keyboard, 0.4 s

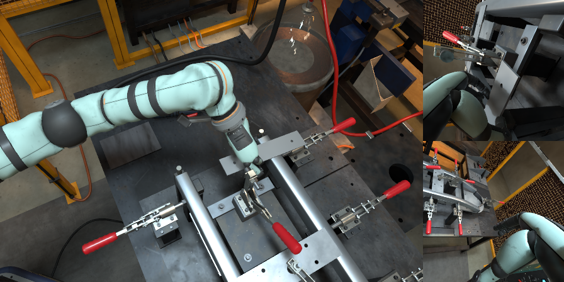R -249 262 -135, 0 100 0, 95 0 -30, 81, tips 13 -10 103, 18 89 104, 3 89 105. L 110 585 284, 38 90 20, -45 0 89, 20, tips 13 -16 91, 14 -61 91, 5 -37 54. Camera 790, 4 88 48, 100 -4 0

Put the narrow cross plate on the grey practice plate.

L> a49 r3 s19 q1 x15
